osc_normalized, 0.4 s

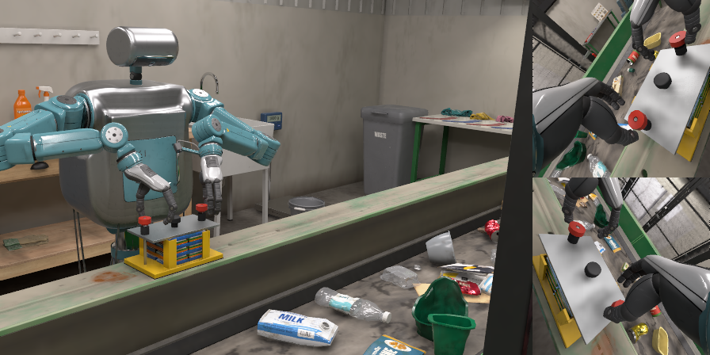R 444 -205 139, 0 0 -100, 89 45 0, 56, tips 15 11 124, 21 82 125, 4 82 125. L 459 -40 139, 0 0 -100, -89 46 0, 57, tips 14 -11 125, 21 -82 125, 4 -83 125. Base. Camera 1644 -1040 593, -68 70 -23, 71 70 3

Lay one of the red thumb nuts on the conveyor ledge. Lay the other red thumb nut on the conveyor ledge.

[-0.074, -0.127, -0.007, 0.000, 0.000, 0.000, 0.40, 0.002, 0.088, 0.000, 0.000, -0.103, 0.001, 0.000, -0.096, 0.000, -0.155, -0.042, -0.004, 0.000, 0.000, 0.000, 0.39, 0.001, -0.089, 0.001, 0.000, 0.102, 0.001, 0.000, 0.095, 0.001, 0.000, 0.000, 0.000]
